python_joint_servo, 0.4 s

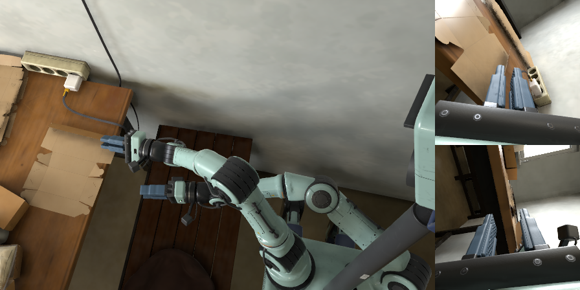R joints -61 83 35 60 132 18 -100, 15 605 0, -19 98 0, 0 0 100, 38. L joints 61 6 1 109 -143 50 26, 134 759 39, 1 100 -8, 68 5 73, 12. Torso joints 37. Camera -197 318 1103, 34 9 -93, 21 -98 -2
right.servo_j([-1.057, 1.453, 0.615, 1.051, 2.299, 0.318, -1.747])
right.gripper.move(0.038)
left.servo_j([1.062, 0.107, 0.020, 1.907, -2.491, 0.868, 0.446])
left.gripper.move(0.012)
torso.move(0.037)

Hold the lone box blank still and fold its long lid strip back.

right.servo_j([-1.022, 1.353, 0.551, 1.235, 2.406, 0.410, -1.804])
left.servo_j([0.977, -0.053, 0.081, 2.052, -2.338, 0.942, 0.309])
left.gripper.move(0.047)
